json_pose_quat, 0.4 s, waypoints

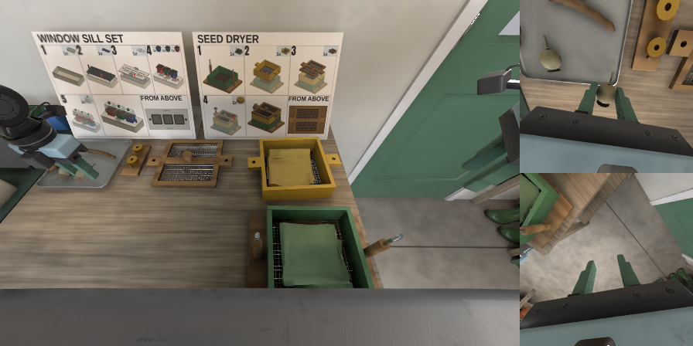R 392 -375 187, 0 0 -100, 86 -52 0, 40. L 485 457 59, 0 -1 -100, -13 -99 1, 32. Base. Head 0 54. Camera 204 0 448, 59 0 -81, 0 -100 0
{"right": {"position": [0.392, -0.375, 0.187], "rotation": [0.000, 0.871, 0.492, 0.000], "gripper": 0.040}, "left": {"position": [0.485, 0.457, 0.059], "rotation": [0.005, 0.998, -0.064, 0.002], "gripper": 0.032}, "base": [0.000, 0.000, 0.000], "head": [0.001, 0.942]}

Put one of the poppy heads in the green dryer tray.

{"left": {"position": [0.421, 0.314, 0.060], "rotation": [0.032, 0.989, -0.145, 0.006], "gripper": 0.030}}
